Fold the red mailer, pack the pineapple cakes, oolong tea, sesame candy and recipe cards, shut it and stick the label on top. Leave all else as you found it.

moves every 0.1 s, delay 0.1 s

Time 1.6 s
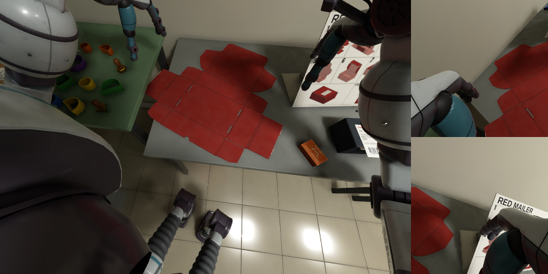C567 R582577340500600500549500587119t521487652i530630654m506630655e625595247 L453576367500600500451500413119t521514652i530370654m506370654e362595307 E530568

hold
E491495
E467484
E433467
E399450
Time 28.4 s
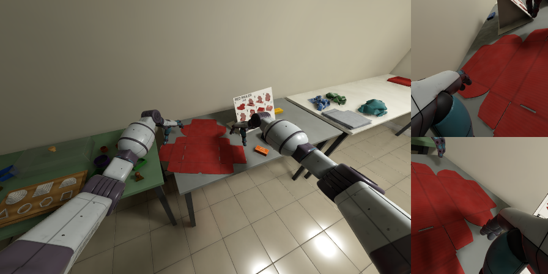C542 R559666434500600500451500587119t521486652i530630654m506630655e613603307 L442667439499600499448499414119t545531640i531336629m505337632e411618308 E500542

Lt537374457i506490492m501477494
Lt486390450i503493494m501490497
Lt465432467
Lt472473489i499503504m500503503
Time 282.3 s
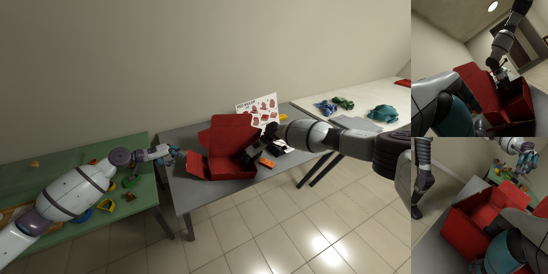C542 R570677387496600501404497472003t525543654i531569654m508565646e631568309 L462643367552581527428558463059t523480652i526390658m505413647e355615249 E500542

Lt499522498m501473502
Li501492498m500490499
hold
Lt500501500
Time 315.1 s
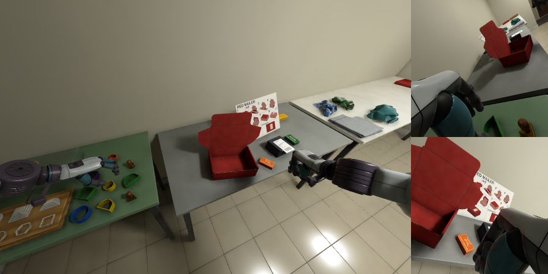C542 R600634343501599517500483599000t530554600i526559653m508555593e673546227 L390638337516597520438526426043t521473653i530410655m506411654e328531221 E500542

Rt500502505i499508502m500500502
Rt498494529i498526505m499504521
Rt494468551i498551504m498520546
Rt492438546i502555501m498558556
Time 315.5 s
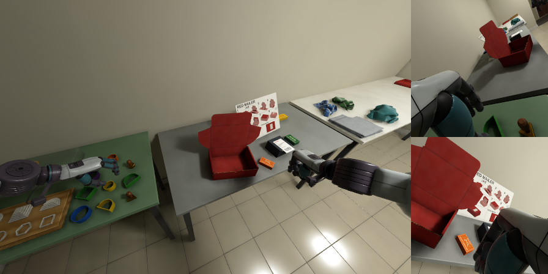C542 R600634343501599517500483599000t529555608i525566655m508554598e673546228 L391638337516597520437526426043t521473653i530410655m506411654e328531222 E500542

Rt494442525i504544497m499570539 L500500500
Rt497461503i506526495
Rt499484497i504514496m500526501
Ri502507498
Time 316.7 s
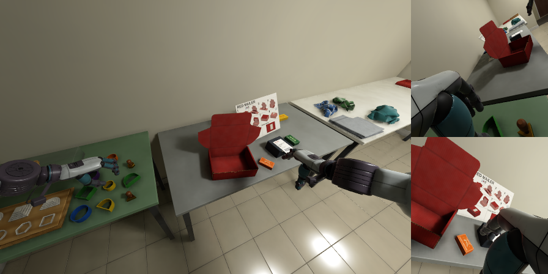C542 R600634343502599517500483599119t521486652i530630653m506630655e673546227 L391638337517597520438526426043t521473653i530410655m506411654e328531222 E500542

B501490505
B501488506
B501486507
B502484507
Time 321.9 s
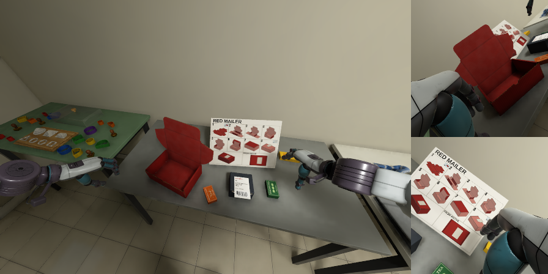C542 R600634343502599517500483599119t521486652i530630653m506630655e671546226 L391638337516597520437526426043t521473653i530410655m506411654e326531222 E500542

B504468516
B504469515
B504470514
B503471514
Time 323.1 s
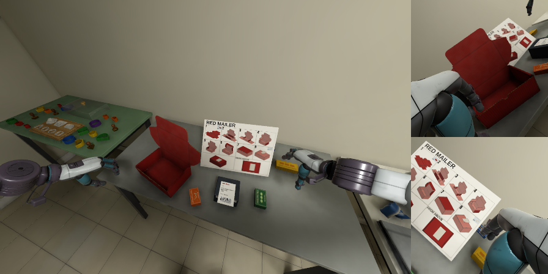C542 R600634343501599517500483599119t521486652i530630653m506630655e673546228 L390638337516597520437526426043t521473653i530410655m506411654e328531222 E500542

B502484507
B501486507
B501488506
B501489505
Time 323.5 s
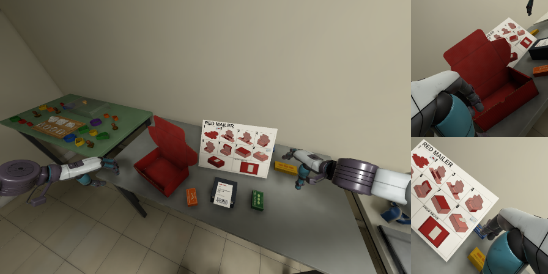C542 R600634343501599517500483599119t521486652i530630653m506630655e673546227 L390638337516597520437525426043t521473653i530410655m506411654e328531221 E500542

B501491504
B501493504
B501494503
hold
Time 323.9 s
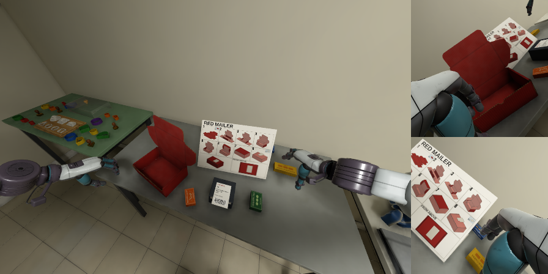C542 R600634343501599517500483599119t521486652i530630653m506630655e672546227 L390638337516597520437526426043t521473653i530410655m506411654e327531222 E500542

B500498501
hold
hold
hold
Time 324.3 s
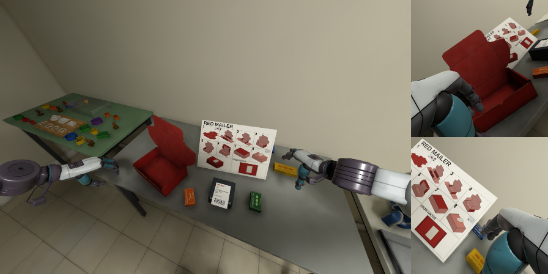C542 R600634343501599517500483599119t521486652i530630653m506630655e673546228 L391638337516597520437526426043t521473653i530410655m506411654e328531222 E500542

hold
R507509511498504499500t500506502i500499501m500499500
R513517522496507498500t500510502i500495501m500496500
R517522528495509497500t500512501i500492501m500492500
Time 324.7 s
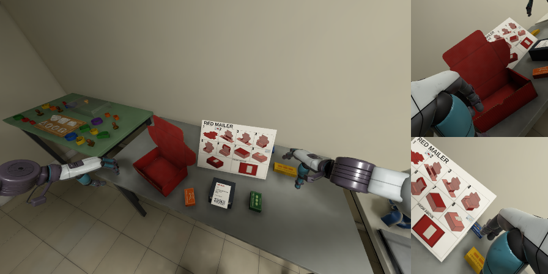C542 R602636346503599515503485599119t521489653i530629654m506629655e673547229 L391638337516597520437526426043t521473653i530410655m506411654e328531222 E500542

R518521528496509497500t500512500i500491501m500490500
R519521526496509497500t500510499i500490500m500489500
R519521525496509496500t500503500i500490500m500489500
R518520525496509496500t500503500i500497500m500495500
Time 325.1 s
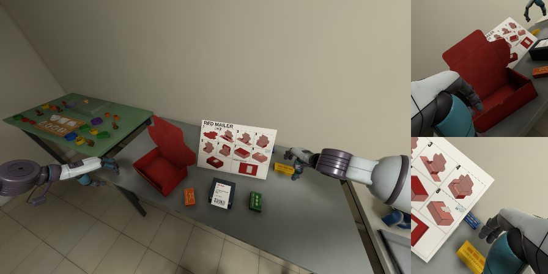C542 R610645356508599508515491598093t522504653i530616655m506617655e671554240 L390638337516597519437525426043t521473653i530410655m506411654e328531221 E500542

R517519526496509497500i500497500m500495500
R516520526496509497500t500505500i500499500m500501500
R515521525496509496500t500510500i500495500m500499500
R514522522496508497500t500501500i500499500m500498500e490513527
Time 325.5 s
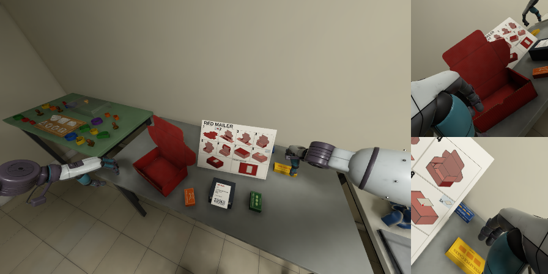C542 R617654367512599500528497596086t522506653i530612655m506612655e668560251 L390638337516597520437525426043t521473653i530410655m506411654e328531221 E500542

R513522520497506497500t500497500i500499500m500498500
R511522517498504498500t500495500
R507524512499503498500
R505524509
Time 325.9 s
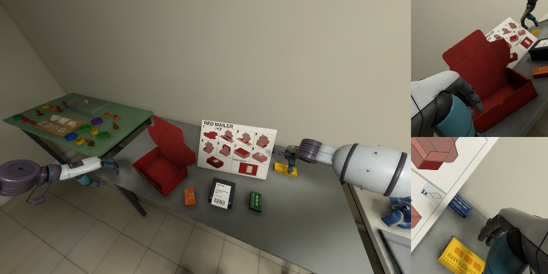C542 R622664375515599494536500593084t521506653i530611655m506611655e663567262 L390638337516597520437525426043t521473653i530410655m506411654e328531221 E500542

R503523506500501499500
R502522505
R501522504
R501519503
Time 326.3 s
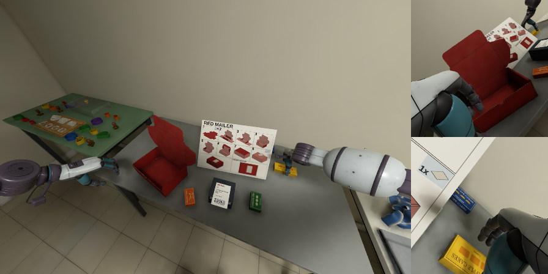C542 R623673377516599493537500593085t521506653i530611655m506611655e661572266 L390638337516597520437525426043t521473653i530410655m506411654e328531221 E500542

R501515502
R501509501
hold
R500500500
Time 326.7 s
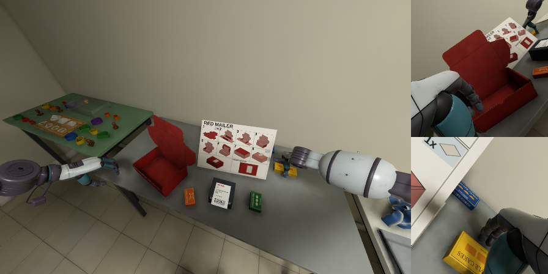C542 R624678378516599494537500593085t521506653i530611655m506611655e660574267 L390638337516597520437526426043t521473653i530410655m506411654e328531221 E500542

hold
Rt500501500i500499500m500498500
Rt500504500i500496500m500495500
hold
Rt500504500i500496500m500495500
Rt500504500i500496500m500495500
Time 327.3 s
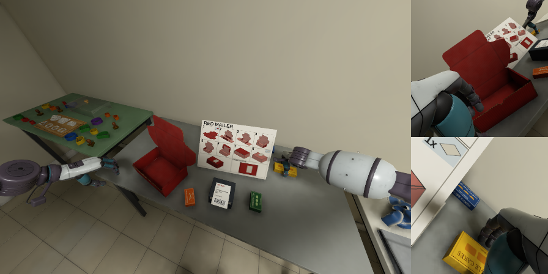C542 R624678378516599494537500593078t522509653i530608655m506607655e660574267 L391638337516597520437526426043t521473653i530410655m506411654e328531221 E500542

Rt500504500i500496500m500495500
Rt500504500i500496500m500495500
Rt500504500i500496500m500495500
Rt500504500i500495500m500495500
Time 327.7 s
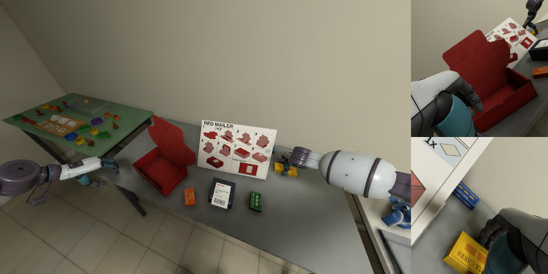C542 R624678378516599494537500593069t522513653i530603655m506601655e660574267 L391638337516597520437526426043t521473653i530410655m506411654e328531221 E500542

Rt500504500i500495500m500495500
Rt500504500i500495500m500495500
Rt500499500i500495500m500495500
Ri500495500m500495500
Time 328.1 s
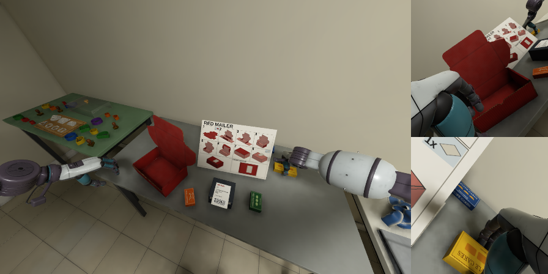C542 R624678378516599494537500593059t522517653i530597655m506595655e660574267 L391638337516597520437526426043t521473653i530410655m506411654e328531221 E500542

Ri500494500m500495500
Ri500494500m500495500
Ri500494500m499500500
Ri500494500
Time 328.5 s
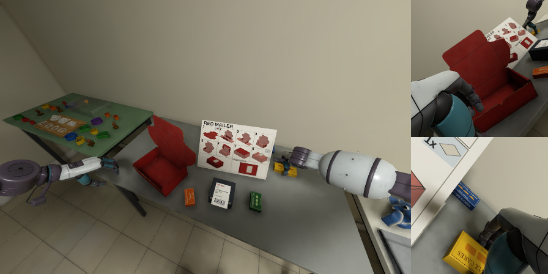C542 R624678378516599494537500593055t522515653i530590655m506589655e660574267 L390638337516597520437526426043t521473653i530410655m506411654e328531221 E500542

Rt500502500i500499500m500499500
Rt500509499i500497499m500496499
Rt501514499i500494498m500494499
Rt501517498i500491497m500495498
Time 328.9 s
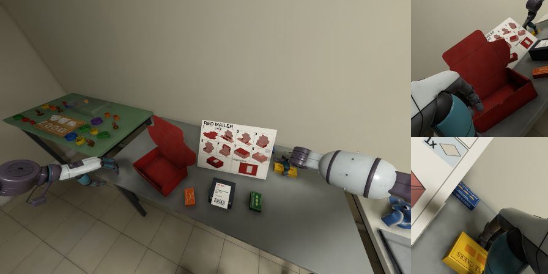C542 R624678378516599494537500593052t521516653i530588655m506588655e660574267 L390638337516597520437526426043t521473653i530410655m506411654e328531221 E500542

Ri500491498
Rt501516498i500489498m500494498
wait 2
R500491497e503492498
R500483494
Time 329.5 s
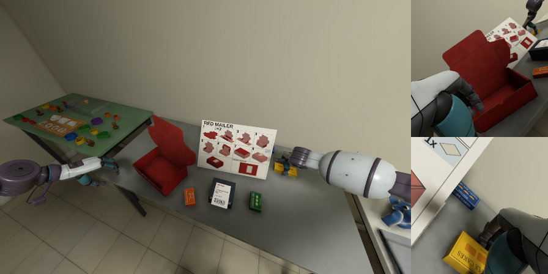C542 R624678378516599494537500593050t522517653i530587655m505588654e660574267 L391638337516597520437526426043t521473653i530410655m506411654e328531221 E500542

R501476491
R501476488
R501474486
R499473484
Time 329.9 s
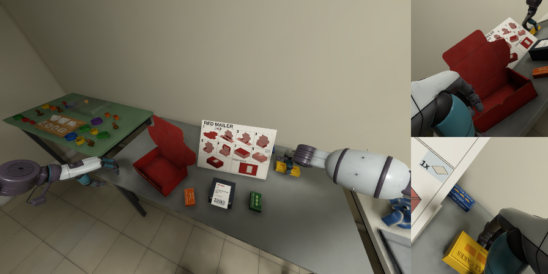C542 R624670374516599494537500593050t522517653i530587655m505588654e663569263 L391638337517597520437526426043t521473653i530410655m506411654e328531221 E500542

R496475479499499500500
R492476475499498500500
R487479471500496500500
R481481467500495500500
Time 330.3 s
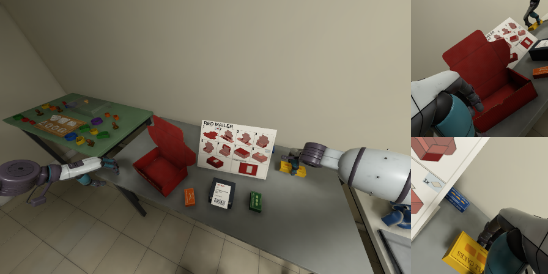C542 R622659366516598494535500594050t522517653i530587655m505588654e666563255 L391638337517597520438526426043t521473653i530410655m506411654e328531221 E500542

R476484464499494500500
R472485463499493500500
R469487463499492501500
R466488463499491501500
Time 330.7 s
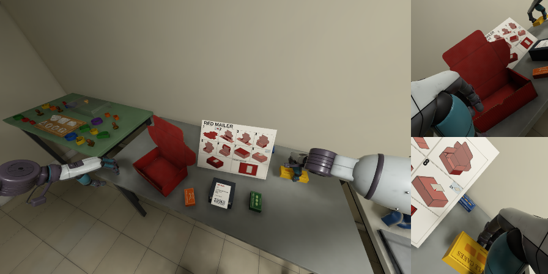C542 R613652352517598496527499596050t522517653i530587655m505588654e669559247 L391638337517597520438526426043t521473653i530410655m506411654e328531221 E500542

R464490466499491500500
R461491470499490500500
R457493477499489500500e498501507
R454494483499489500500
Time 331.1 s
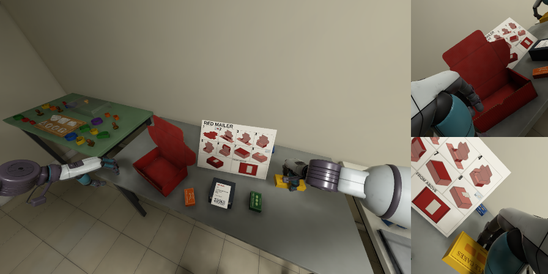C542 R599648338517598498514499599050t522517653i530587655m505588654e670557243 L391638337516597520437526426043t521473653i530410655m506411654e328531222 E500542

R450496489499488501500
R447501491499487501500
R444498495500487500500e488521535
R443497496500487500500
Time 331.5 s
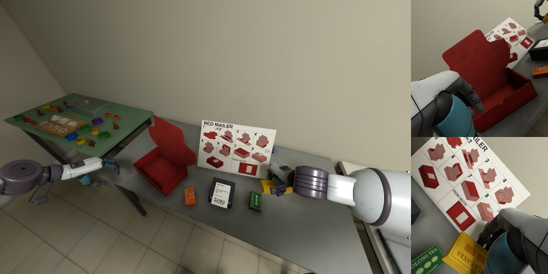C542 R576647333517599501495500600050t522517653i530587655m505588654e666565255 L391639338516597519437526426043t521473653i530410655m506411654e328532222 E500542

R443497498499487500500
R443497498499487501500
R443498498500488501500e475522543
R444499498500488501500t500516498m501494499
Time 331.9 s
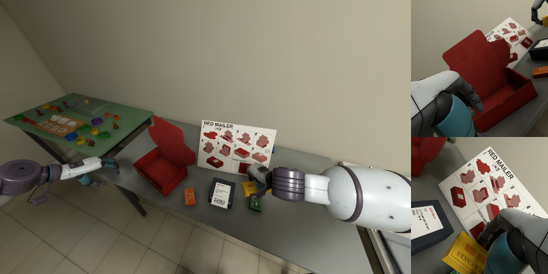C542 R552645332517599504477500597050t522517653i530587655m505588654e658574272 L390638337516597519437525426043t521473653i530410655m506411654e328531222 E500542

R446499500500489500500
R447498501500489500500e467520542
R448498502500489500500
R448498503500489501500e464514539
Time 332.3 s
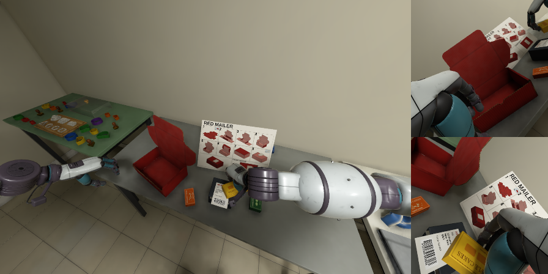C542 R533645331516598506463500593050t522517653i530587655m506588655e648581285 L390638337516597519437525426043t521473653i530410655m506411654e328531222 E500542

R446498502500490501500
R445498501500490501500e457513538
R444498501500490500500
R446498503500489500500
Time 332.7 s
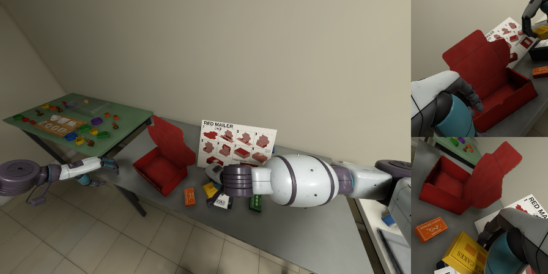C542 R510644332515599508450500587050t521517653i530587655m506588655e632587301 L390638337516597519437525426043t521473653i530410655m506411654e328531221 E500542

R447499503500489501500e457508529
R449500503500490501500
R450501506501491501500e458503524
R452502511500491501500
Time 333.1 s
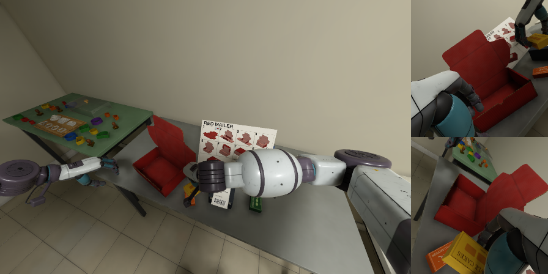C542 R488644333514599510438500578050t521517653i530587655m506588655e614590314 L390638337516597519437525426043t521473653i530410655m506411654e328531221 E500542

R455501518500491501500
R458502524500492501500
R460502529500493501500e466496516
R461503532500494501500
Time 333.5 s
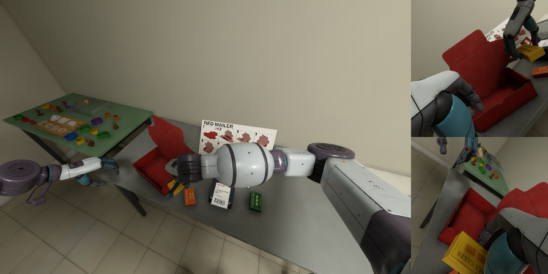C542 R467645342512599512428501569050t521517653i530587655m506588655e594591324 L391638337516597519437525426043t521473653i530410655m506411654e328531222 E500542

R463504532501494501500
R466506532501495501500
R471508530501495501500e474497509
R475510527500496501500
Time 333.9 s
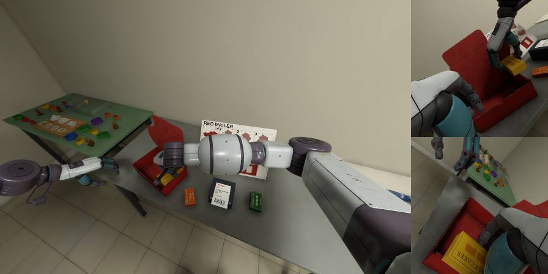C542 R452647355511599513422501563050t521517653i530587655m506588655e581589329 L391638337516597519437525426043t521473653i530410655m506411654e328531221 E500542

R482513523500497501500
R488516518
R494520512501499501500
R497522508
